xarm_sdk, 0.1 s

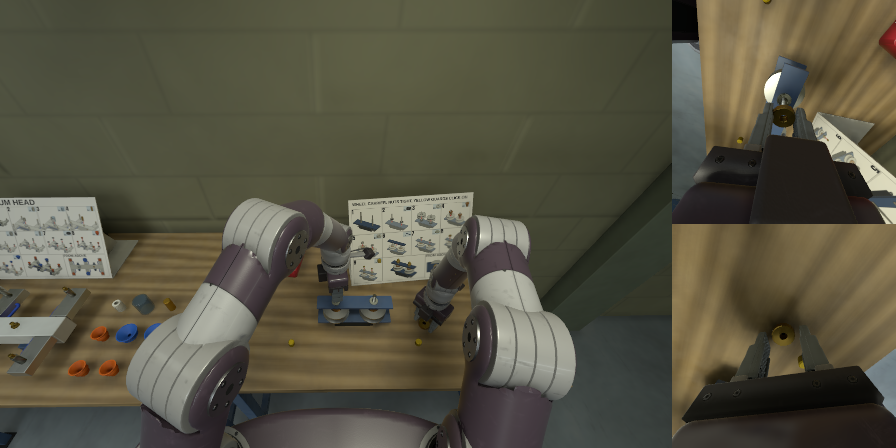R 427 -278 29, 0 0 -100, -76 -65 0, 43. L 452 -7 160, 1 -1 -100, 99 14 0, 31. Base. Camera 25 -2 835, 72 -1 -70, -1 -100 0
right.set_servo_cartesian([427.1, -278.2, 28.8, -179.9, 0.0, -49.2])
right.set_gripper_position(386)
left.set_servo_cartesian([451.7, -6.5, 159.8, 179.7, 0.5, 97.9])
left.set_gripper_position(279)
base.move(0.0, 0.0, 0.0)

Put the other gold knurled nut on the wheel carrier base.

right.set_servo_cartesian([428.0, -278.0, 17.1, -179.7, -0.1, -49.2])
left.set_servo_cartesian([452.4, -6.4, 158.4, 179.8, 0.6, 97.9])
left.set_gripper_position(4)
base.move(0.2, 0.1, 0.0)
